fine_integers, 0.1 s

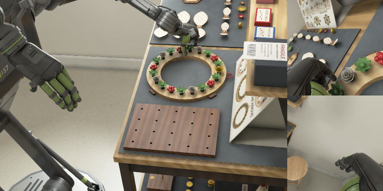R 446 -228 499, 0 0 -100, 100 0 0, 96, tips 15 -12 123, 21 106 124, 4 106 125, -13 107 122, -28 104 102. L 453 576 44, 1 4 -100, -28 -96 -5, 30, tips 15 -15 124, 15 -78 125, 6 -44 73, -10 -41 64, -21 -39 58. Base. Camera 1036 -837 1217, -37 63 -68, 90 43 -9
44635,-22775,49911,-22206,-22206,25,9600,1496,-1196,12309,2111,10565,12424,396,10618,12530,-1254,10668,12163,-2814,10435,10223,45267,57601,4443,-30663,4303,-42,3034,1514,-1531,12400,1513,-7773,12488,592,-4358,7317,-982,-4119,6376,-2105,-3870,5824,0,0,0

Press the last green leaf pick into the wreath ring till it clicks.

44628,-22793,49911,-22195,-22195,4,9600,1493,-1193,12310,2113,10562,12425,394,10616,12531,-1256,10666,12164,-2816,10434,10224,45271,57452,5638,-30664,4303,-55,3061,1520,-1503,12444,1509,-7780,12484,659,-4359,7393,-982,-4118,6574,-2105,-3868,5920,8,-4,-2
